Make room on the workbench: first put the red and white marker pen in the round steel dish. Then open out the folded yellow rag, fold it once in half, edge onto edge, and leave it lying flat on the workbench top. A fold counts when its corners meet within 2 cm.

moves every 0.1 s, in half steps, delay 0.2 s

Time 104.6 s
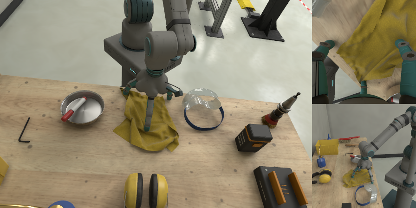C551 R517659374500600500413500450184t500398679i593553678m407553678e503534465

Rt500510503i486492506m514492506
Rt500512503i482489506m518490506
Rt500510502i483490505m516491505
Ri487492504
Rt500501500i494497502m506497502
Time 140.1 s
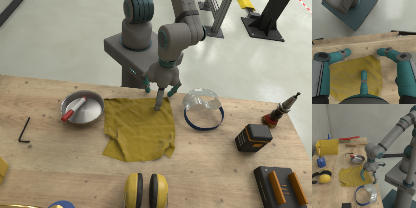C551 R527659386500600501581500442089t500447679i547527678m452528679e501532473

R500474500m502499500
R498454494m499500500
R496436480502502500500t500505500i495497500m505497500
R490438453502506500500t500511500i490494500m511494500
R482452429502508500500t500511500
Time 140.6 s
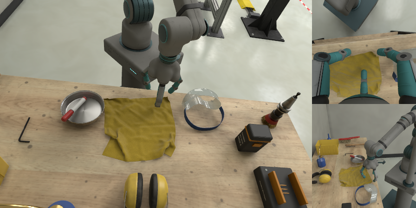C551 R527649384501600502581500441085t500447679i546527678m455526679e500531476

R479464417500510500500t500511500i490494500m511494500
R479474411500510502500t500510500i491495500m505497499
R479478409498510502500t500504500i496498500m505497499
R479478411498510500500t500504500i496498500m502498500
R479478417498508500500t500502499i497498499m504497499
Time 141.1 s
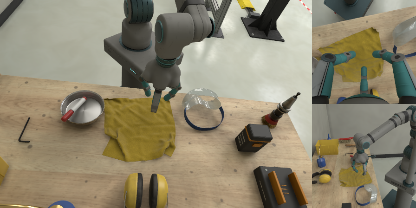C551 R521639362500600502575501434054t500464679i532519679m468518678e505533460

R482482425498508500500t500508497i491494496m510494496
R487486445498506500500t500502499i497498499m503499499
R491490465498504500500t500505498i493496497m507496497
R495494482t500496503i504503503m494503503
Rt500497502
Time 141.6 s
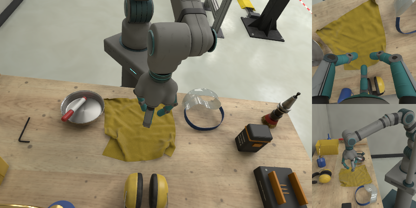C551 R517635345501600502571501430041t500469677i526515676m475514676e507537446

Ri505503503
hold
hold
R504508496500506500500t500502499i497498499m504498499
R507518489500512500500t500510496i487492494m513493494
R511530483498522500500t500503499i495497498m505498498
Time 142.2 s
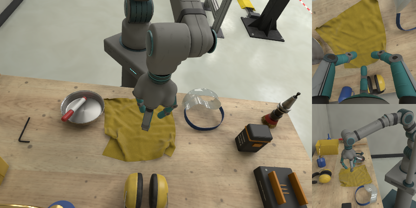C551 R517635344501600501569500428048t500466679i529517679m470517679e507537446

R512538477496530500500t500510496i487492494m513493494
R514548475498534500500t500498502i502501502m498501502
R516548473498534500500t500507497i491495496m509495496
R516546475496534500500t500497502i503502503m497502503
R512542479496530498500t500506498i493496497m507496497
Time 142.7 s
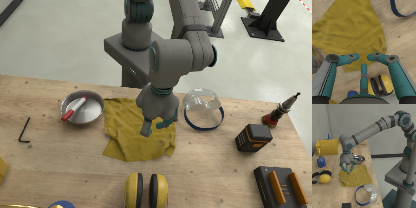C551 R520645338500600500550500414028t500474676i519511675m481511675e510542438

R507542487498518498500t500495504i509505505m491505505
R503536494498506500500
R502522498t500494503m491505504
hold
hold
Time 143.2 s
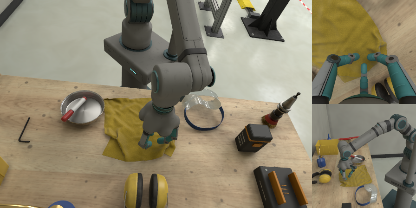C551 R522656334500600498534498406035t500472679i523513678m476514678e511545434

hold
hold
R500502500
R500506500
R500508502
R500508502
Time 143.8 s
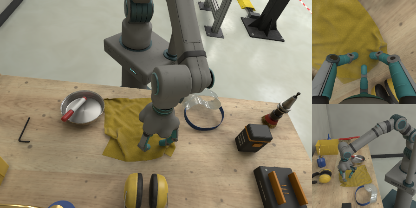C551 R522657334500600498534498406040t500470679i525515679m474515679e511545434

R502508500500500498500
R500508500
R500508500
R500510500
R500500500
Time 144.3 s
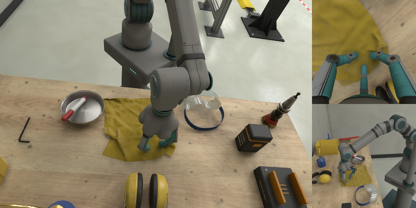C551 R523659334501600498534498406039t500471679i525515679m474515679e511546433

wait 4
R500500500
Rt500496500i503502500m498501500
R502502498
R504502498t500493500i505503500m496502500
R504502498t500494500i503502500
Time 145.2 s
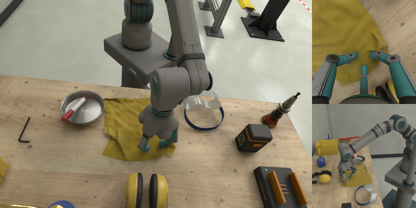C551 R523659334501600498534498406043t500469678i527516679m473516679e512546433

R504502496t500491500i505503500m495503500
R504502496t500492501i503502500
R504502498t500491501i506503500m495503500
R504504498t500493501i505503500
R504504498t500491501i507504500m495503500
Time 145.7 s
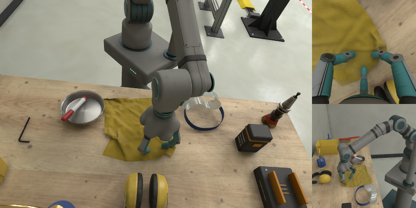C551 R524659333501600498534498406056t500460678i532518679m468518679e512546432

R504504498i506504500
R504504498t500491501i508505500m495503500
Ri507505500
R504504500498500500500t500491501i508505500m495503500
R504504498i507505500
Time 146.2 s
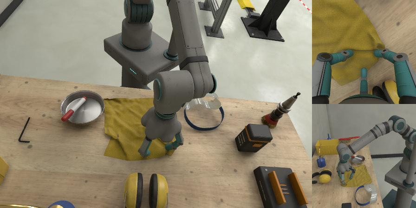C551 R525659332501600498534498406073t500452678i540523678m462522679e513547431

R504504498t500491500i508505500m495503500
R504504498t500493501i502502501m497502500
R504502498t500491501m496503500
R502502498i500500501
R502502498t500495500m502499500
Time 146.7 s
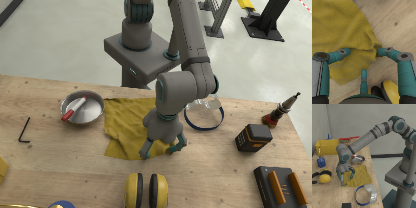C551 R526658331501600498535498406089t500443679i548528679m456525679e513547431

R504502498t500499500i501500500m501499500
R504500498i502501500m497502500
R504500498t500502500i503501500m493504500
R504502498t500499500i505503500m491505500
R504502498t500498500
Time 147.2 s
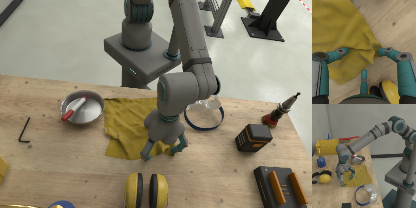C551 R527658330501600498535498406094t500440679i549528679m453527679e514548430

R504504496t500495500i505503500m494503500
R504502496t500495500
R504502498t500493500i505503500m495503500
R504504498t500494500i505503500
R504504496t500492500i507504499m495503500
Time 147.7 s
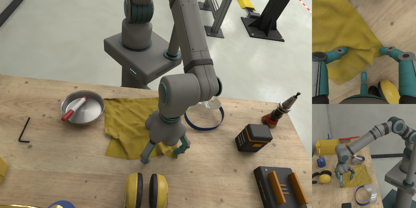C551 R528659329501600498535498406108t500435679i555532679m445532679e514549429

R504502498t500493500i504502500
R504502498t500491500i505503500m495503500
R504504498
R504504498t500492500i504502500m495503500
R504504498i504502500m497502500
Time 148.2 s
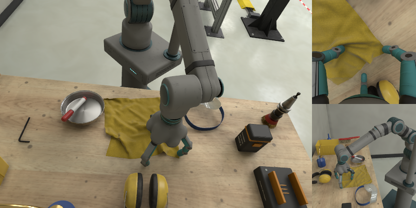C551 R529659328501600498535498406125t500425678i561535679m439535679e515549428

R504504498t500493500i506504500m496503500
R504504498i506505500m497502500
R504502498t500494500i509506500m495503500
R504502498i504502500
R504502498i501500500
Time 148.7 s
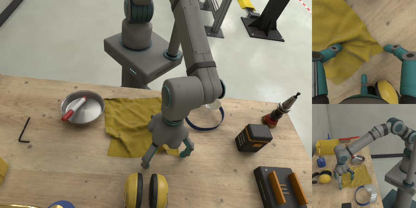C551 R530659327501600498535498406142t500417678i570541679m433539679e515550428

R502504498m499500500
Rt500501500
Rt500503501
Rt500505501
Rt500506501
Rt500507501
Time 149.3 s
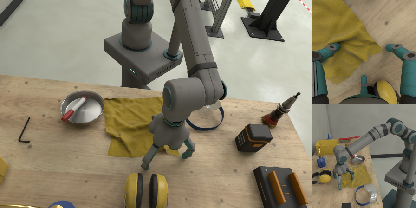C551 R530659327500600498535498406143t500416679i570540679m431540679e515550427

R500496500500500500500
R500484500498500500500t500506501
R496466500t500508500i493496500m507496500
R484442505t500510500i490494500m510494500
R469434511500506498500t500508499i490494500m510494500
R455444514500520498500t500506500i490494500m510494500
R445462519502530500500t500504500i490494500m510494500
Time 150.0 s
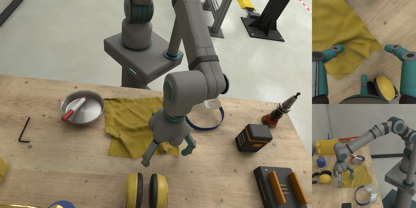C551 R528650328500600497534497406124t500429679i563536679m438536679e513546431

R432470522504534502500t500504500i490494500m510494500
R422472524502534500500t500507500i490494500m510494500
R424472524502532500500t500511500i489494500m511494500
R434476521502528502500t500512500i489494500m511494500
R451484516502522502500t500512500i489494500m511494500
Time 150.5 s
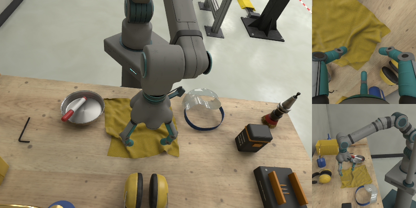C551 R510640333501600498506498400097t500437679i549528679m452527679e506541439

R469490511502514500500t500513500i489494500m511494500
R486494505t500513500i489494500m511494500
Rt500513500i494497500m505497500
R500500500500500502500t500512500i495497500m505497500
Rt500504499i494496498m506497498
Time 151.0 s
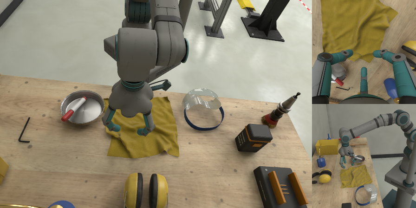C551 R501637337501600499492499400059t500457679i533519679m468519679e503539441

Rt500502500i498499500m502499500
Rt500506498i493496497m507496497
R500500500500498500500t500509498i493496497m507496497
R498506504500494500500t500504498i497498498m503498498
R497512510500488500500t500495500i506503501m494503501
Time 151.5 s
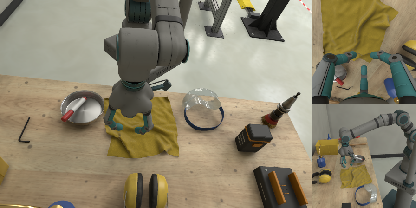C551 R501637336500600499492499400042t500467678i526515678m474515678e503539441

R493520519500480500500t500490502i510506503m489506503
R492528525500472500500i509505503
R492532527498468500500i505503501
R490532529498466500500
R490534529500466500500
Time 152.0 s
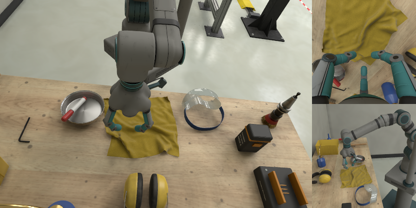C551 R499643342500600499513499401056t500462679i533519679m467519679e503538444

R490534527500466500500
R492532525500470500500
R495530518500476500500
R497532512500488500500
R497530506
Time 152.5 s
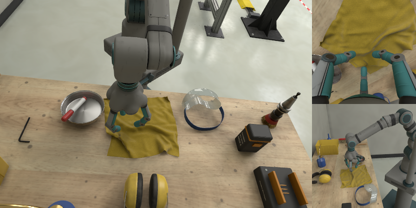C551 R497651348501600499540498408057t500462679i533519679m467519679e502538447

R498516502
R500504500
hold
hold
hold
R500500500
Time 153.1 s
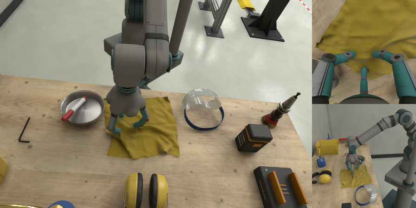C551 R496656349501600499542498409057t500462679i533519679m467519679e502538446

R500504500
R500508500
R500508500
R500508500
R500508500
R500508500
R500508500
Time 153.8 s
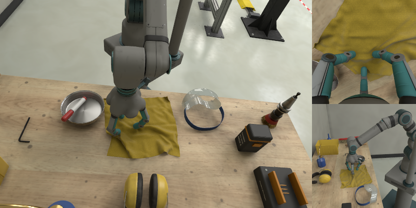C551 R496658349501600499542499409057t500462679i533519679m467519679e502539445

R500510502498498500500
R500500500500500500500
hold
R500500500t500499500
hold
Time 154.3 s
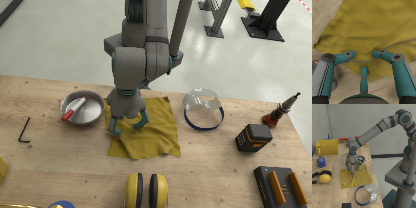C551 R496659349501600499542499409057t500462679i533519679m467519679e502539445

hold
hold
R500500500498498500500t500496500i503502500m497502500
R502502498
R502504496498500500500t500493500i505503500m495503500
R502504496t500494501m497502500
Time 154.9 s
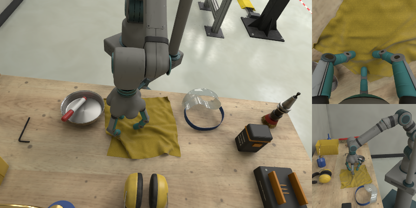C551 R496659349501600498543498410060t500460678i534520679m466520679e502539445

R504504496t500492501i504502500m495503500
R504504496t500492501i503502500m497502500
R504506496t500490501i505503500m495503500
R502506496t500491501
R502506496t500489501i505503500m495503500
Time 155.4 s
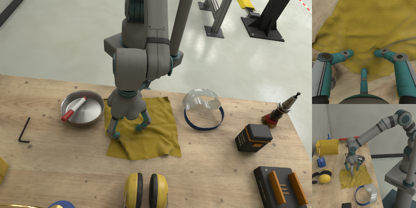C551 R497659347500600498543498410075t500452678i540523679m460523679e502539444

R502506496
R504504498t500489501i504503500m495503500
R504504498i503502500m495503500
R504504496t500490500i505503500m492505500
R502506496t500492500m492505500
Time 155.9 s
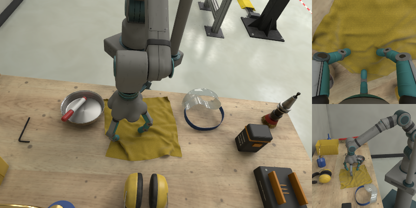C551 R498659346500600498543498410088t500443679i546527679m455526679e503540443

R502504496t500490500i505503500m490507500
R504504496i505502500m490508500
R503504494t500491500i507504500m488510500
R503504494i507504500m488510500
R503504494t500491500i509505500m485513500
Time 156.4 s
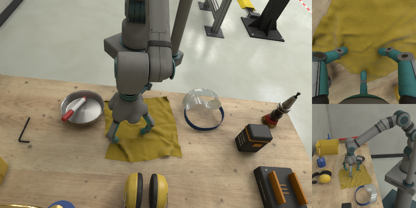C551 R499659345500600498543498410100t500435678i551529678m450527678e503541441

R503504494t500491501i509505501
R502504494t500488501i509505501m483515500
R502506496i508504501m484515500
R502506496t500488500i509505500m483515499
R503506494m482516499
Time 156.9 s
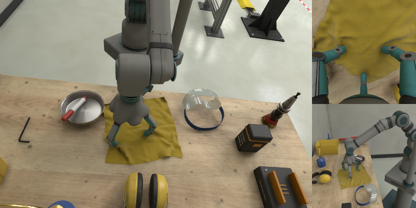C551 R499659343500600498543498410116t500431679i560535679m443531678e503541440

R503504494t500488499i509505499m482515498
R502504496t500490499m484513498
R502504496t500489499i508504499m484512498
R504504496i500499500
R503504494t500490499i499499500m487510497
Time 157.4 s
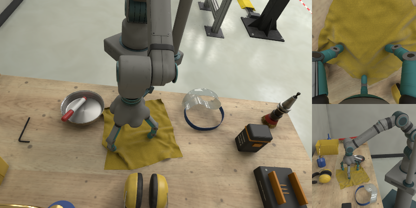C551 R500659341500600498543498410138t500423679i570540679m432539678e504542439

R502504496t500497500m500498501
R502504496t500502501i498500501
R502504496t500505501i501501500m505494502
R502504494t500504501i504503500m507494501
R503506494m503497501
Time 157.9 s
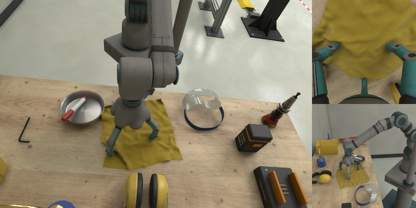C551 R501659340500600498543498410155t500412678i570540679m421548678e504542438

R503504494t500502501i498500501
R504500496t500502501i498500501
R504498496t500499501i503502501m498501501
R503500494t500497500i506504500m498501500
R502502494t500494500i508505500m496502500
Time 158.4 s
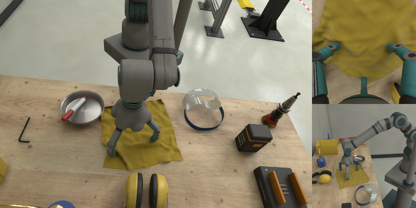C551 R502659339500600499543499410152t500413679i571541679m424544679e504543437

R502504494t500495500
R503504494t500493500i506503500m495503500
R504504496t500494500
R502504496t500493500i505503500m495503500
R502504496
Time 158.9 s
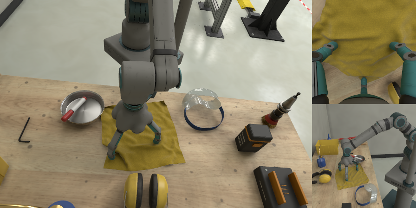C551 R502659337500600498543498410169t500405679i581547679m419547679e505544435

R504504496t500494499i505504499m496502500
R504506496i505503499
R502504496t500496499
Rt500499500
Ri501501500
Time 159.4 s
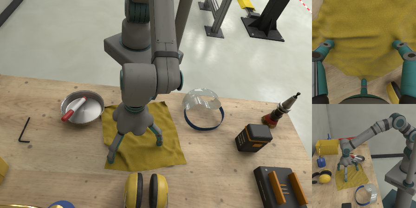C551 R503659335500600499543499410184t500396678i588551679m413550679e505545434

Rt500502501
Ri499500500
Rt500503501i498499500
Rt500504502i497498501m502499501
R500500500500500500500t500508503i493496503m507496502
R500490500498500498500t500511503i491494503m510494503
R500478502i492495503
R501456508
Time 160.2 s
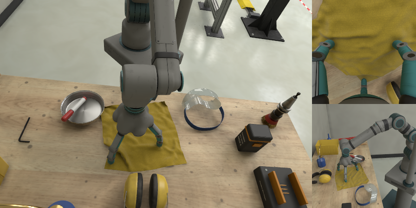C551 R503658335500600499543499410174t500401680i583548681m418547681e505544434

R502432520t500495498i505503497m494503497
R505426536500490500500t500506498i497499497m503499497
R506442550500476500500t500508498m504498497
R507456566502468502500t500512500i492496499m508496499
R509458580502466502500t500510500i491495500m509495500
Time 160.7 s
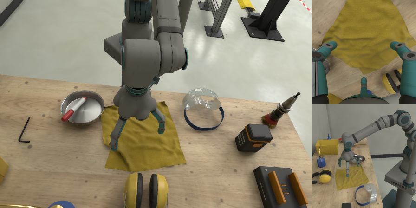C551 R504642344501600497553497415156t500412679i577545679m425544679e504538446

R509460586502466500500t500508500i490494500m510494500
R509462582504468500500i490494500m510494500
R507470566504474502500t500505500i491494500m510494500
R506478546502482502500t500506500i490494500m510494500
R502488528502490500500t500507500i490494500m510494500
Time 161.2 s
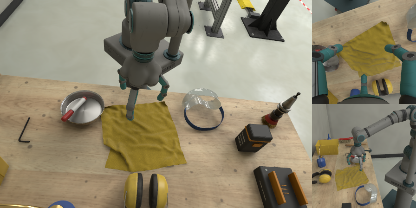C551 R506633363501600498574498432131t500421679i564537679m437537679e501531467

Rt500508500i490494500m510494500
Rt500508500i490494500m510494500
Rt500508500i490494500m510494500
Rt500511500i489494500m511494500
Rt500512500i489494500m511494500
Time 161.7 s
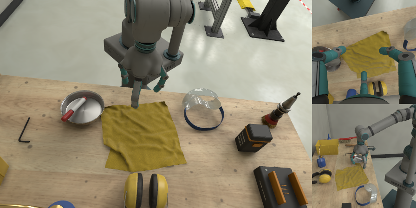C551 R506632367501600499577498436101t500433679i550529679m451528679e500531470

Rt500512500i489494500m511494500
Rt500512500i494497500m505497500
Rt500512500i495497500m505497500
Rt500512500i496498500
Rt500502500i495497499m505497499
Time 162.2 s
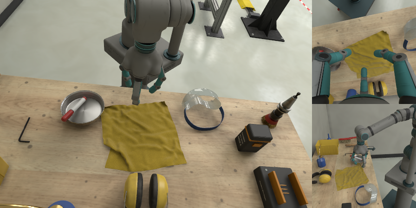C551 R506632367501600499577499436069t500452679i537522679m464521679e500531470

Rt500506498i488493496m511494496
R500502500500498500500t500507500i495497500m504497500
R500506502500494500500t500512500m503498501
R498514506500490500500i499500502m500500502
R495524508500484500500t500505498i491495497m509495497
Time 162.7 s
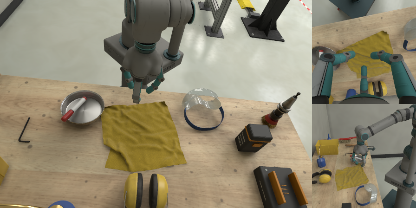C551 R506633367501600499578498438048t500466679i529517679m471517679e500531470

R493534511502478502500t500499500i499499500m501500500
R493542513502472502500t500500501i500500501
R493544515500470500500i503502502m497502502
R493540513500474500500
R493534511500478502500
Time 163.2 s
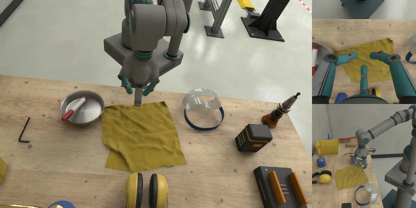C551 R505642370501600500590499456044t500468679i527516679m473516679e500532469

R495526508500484502500
R498514506500490500500
R500506502
hold
hold
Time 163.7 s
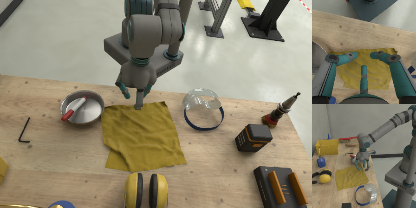C551 R504648372500600500595500468044t500468679i527516679m473516679e500532469

R501504490
R504512478
R505524467
R507532463
R504532474
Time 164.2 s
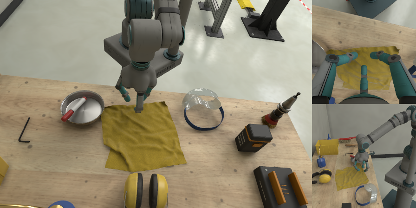C551 R505651367500600500595500468044t500468679i527516679m473516679e502533463

R501528488
R500516498
hold
hold
hold
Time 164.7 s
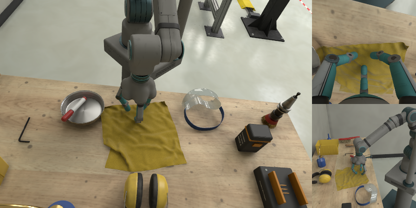C551 R505657364500600500595500468044t500468679i527516679m473516679e503535458

R500500500
R500504500
R500508500500502500500
R500508500
R500508502
R500508502
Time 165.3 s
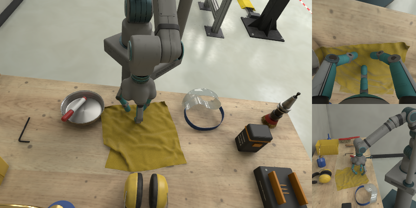C551 R505658364500600500594500467044t500468679i527516679m473516679e503535457

R500508500
R500510500i501500500
R500500500m499500500
Rt500500499
hold
hold
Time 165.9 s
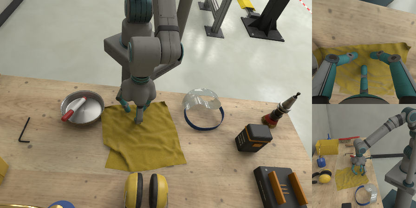C551 R505658364500600500594500467043t500468679i527516679m473516679e503535457

hold
Rt500500501
R500500502
R505500510500502500500
R510500519
R513502531500504500500
R517502541500508500500
